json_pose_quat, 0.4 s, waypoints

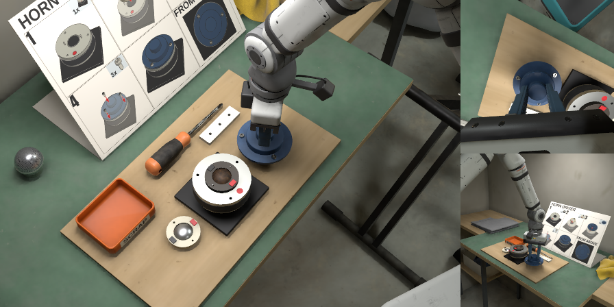R 547 143 71, 0 0 -100, -81 58 0, 32. Camera 0 494 1014, 48 -24 -84, -45 -89 1
{"arm": {"position": [0.547, 0.143, 0.071], "rotation": [0.001, 0.457, -0.890, -0.002], "gripper": 0.032}}

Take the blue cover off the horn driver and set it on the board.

{"arm": {"position": [0.550, 0.139, 0.049], "rotation": [0.000, 0.457, -0.890, -0.001], "gripper": 0.000}}
